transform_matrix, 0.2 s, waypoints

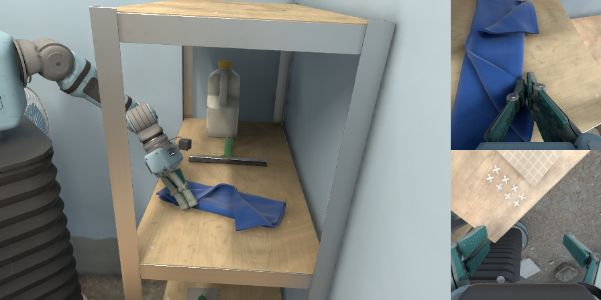R 552 -214 245, 0 0 -100, 0 -100 0, 120. L 395 365 176, 58 17 -80, 45 -88 14, 3. Camera 944 -50 647, -65 63 -43, 68 73 4
right matrix: 1.000 0.001 0.000 0.552 0.001 -1.000 0.001 -0.214 0.000 -0.001 -1.000 0.245; gripper: 0.120
left matrix: 0.680 0.446 0.582 0.395 0.437 -0.884 0.166 0.365 0.589 0.142 -0.796 0.176; gripper: 0.003

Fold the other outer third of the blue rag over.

right matrix: 1.000 0.001 -0.001 0.553 0.001 -1.000 0.000 -0.212 -0.001 0.000 -1.000 0.245
left matrix: 0.652 0.508 0.563 0.391 0.516 -0.841 0.162 0.368 0.556 0.185 -0.810 0.184; gripper: 0.005
